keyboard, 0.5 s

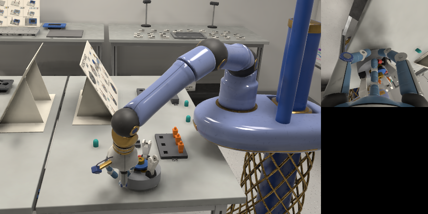R -91 644 968, -8 92 39, -20 -40 89, 20, tips 0 -19 147, 16 9 146, -16 9 147. Base. Camera 1526, 2 39 92, 100 -4 0

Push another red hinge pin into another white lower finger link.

> a3 w15 x1
